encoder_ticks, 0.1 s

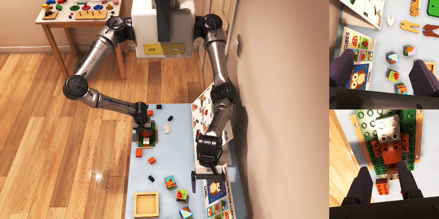R joints 79 31 -123 115 62 -61 -85, 368 -126 77, -1 0 -100, 0 100 0, 44. L joints 68 9 -40 50 28 -74 24, 794 162 307, 57 0 -82, 0 -100 0, 94. Torso joints 396. Base. Camera 1211 20 1285, -64 -2 -77, 0 100 -2
2947,2396,643,3359,2755,1358,1077,44,2818,2147,1594,2612,2365,1208,2315,94,396,0,0,2048

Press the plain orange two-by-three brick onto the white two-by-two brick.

2965,2397,657,3259,2834,1389,958,44,2818,2147,1594,2613,2365,1207,2316,94,396,0,0,2048
